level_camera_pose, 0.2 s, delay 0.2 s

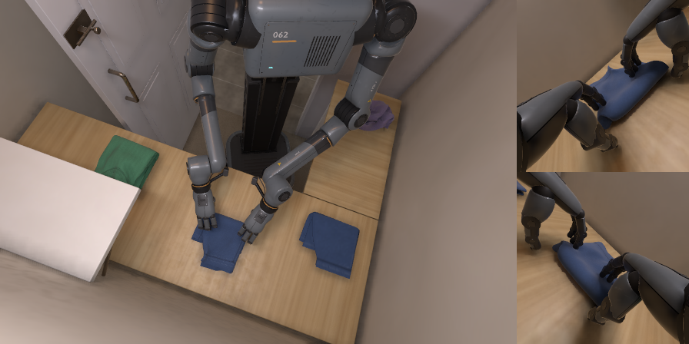R -87 1053 192, 10 98 -14, 5 -15 -99, 65, tips 16 6 124, 27 87 125, 6 88 124, -16 87 121. L 50 1051 152, -12 99 -9, 53 14 84, 63, tips 17 -7 124, 27 -86 125, 6 -87 124, -16 -88 121. Base. Camera 1887, 8 94 33, 100 -8 0
R478763298510598486505485401065t500500500i500500500m500500500r500500500 L512763288488599491553514584063t500500500i500500500m500500500r500500500 B500500500

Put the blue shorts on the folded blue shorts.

R478767297510598484505484402059t500504500i500497500m500498500r501494500 L512767288487599488553517583060t500498500i500502500m500501500r501507500
